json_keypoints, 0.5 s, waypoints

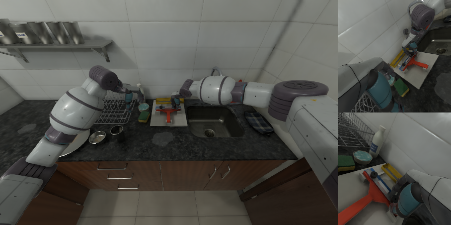R 887 -56 73, 0 -1 -100, 93 38 0, 22, tips 21 38 153, 34 80 154, 9 82 154. L 726 206 214, 0 0 -100, -91 41 0, 86, tips 21 -5 153, 30 -111 155, 6 -112 154. Base. Head 0 42. Camera 180 -1 645, 74 0 -67, 0 -100 0
{"right": {"points": [886.3, -54.9, 193.1, 867.1, -63.8, 73.0, 906.4, -47.7, 73.1], "thumb": [20.7, 38.2, 152.9], "index": [33.9, 80.1, 154.3], "middle": [8.6, 81.8, 154.2]}, "left": {"points": [726.5, 205.5, 334.3, 678.0, 227.6, 214.4, 774.8, 184.4, 214.1], "thumb": [20.9, -4.9, 153.1], "index": [30.1, -111.0, 154.8], "middle": [5.8, -111.5, 154.5]}, "base": [0.0, 0.0, 0.000], "head": [-0.002, 0.735]}

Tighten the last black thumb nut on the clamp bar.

{"right": {"points": [886.5, -54.6, 193.8, 875.4, -59.5, 73.8, 898.4, -50.2, 73.9], "thumb": [22.1, 45.6, 150.8], "index": [32.8, 76.9, 154.0], "middle": [9.0, 77.4, 152.3]}, "left": {"points": [726.0, 206.8, 334.5, 677.2, 228.5, 214.6, 774.7, 185.8, 214.4], "thumb": [21.0, -4.5, 153.1], "index": [30.0, -111.3, 154.8], "middle": [5.9, -111.8, 154.5]}, "base": [-0.5, 0.1, 0.000]}
